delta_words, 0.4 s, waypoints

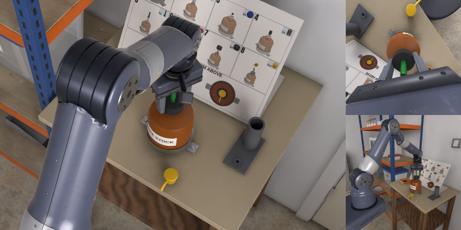R 59 1024 687, 0 100 0, -87 0 -50, 51. Camera 1910, 5 84 54, 100 -6 0

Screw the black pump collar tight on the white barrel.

R right 0 tipaway 0 open 13
